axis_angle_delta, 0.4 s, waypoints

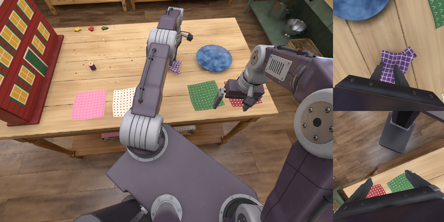R 383 30 138, 0 0 -100, -57 82 0, 110. L 520 437 14, -3 0 -100, -97 -22 3, 34. Camera -11 41 698, 34 28 -90, 64 -77 0

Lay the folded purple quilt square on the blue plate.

right position: 0.0 0.0 0.0
left position: -1.0 -0.3 -0.4; rotation: -0.11 0.99 -0.01 0.7; gripper: 2.1
